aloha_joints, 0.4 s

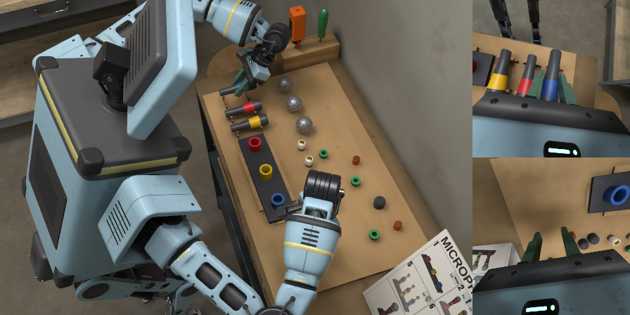R joints 77 72 -38 122 88 -108 50, 401 -376 112, 0 0 -100, 9 100 0, 39. L joints 124 20 -110 74 -54 106 -142, 469 156 83, -61 13 -78, 22 97 -2, 29. Torso joints 405. Base. Camera 23 -818 1291, 22 52 -83, 88 -48 -6
[2.166, 0.357, -1.921, 1.290, -0.942, 1.848, -2.485, 0.26, 1.346, 1.252, -0.661, 2.138, 1.530, -1.882, 0.874, 0.35, 0.405, 0.000, 0.000, 0.000]

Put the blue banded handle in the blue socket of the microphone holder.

[2.205, 0.361, -1.835, 1.504, -1.021, 1.640, -2.437, 0.00, 1.346, 1.252, -0.661, 2.138, 1.530, -1.882, 0.874, 0.35, 0.405, 0.000, 0.000, 0.000]
